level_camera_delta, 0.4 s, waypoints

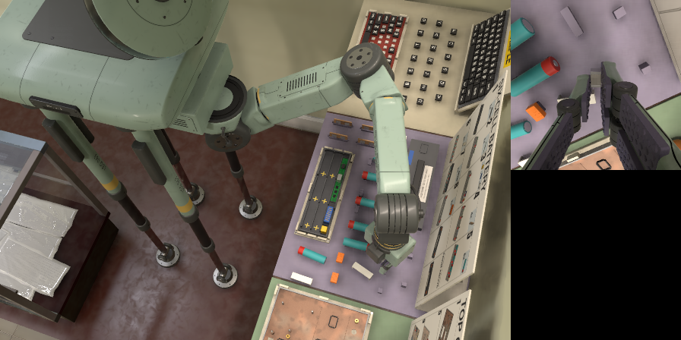R 137 1116 370, 1 100 0, 65 -1 -76, 9. Camera 1991, -11 87 47, 99 12 0

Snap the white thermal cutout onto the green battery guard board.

R484500571501578501491
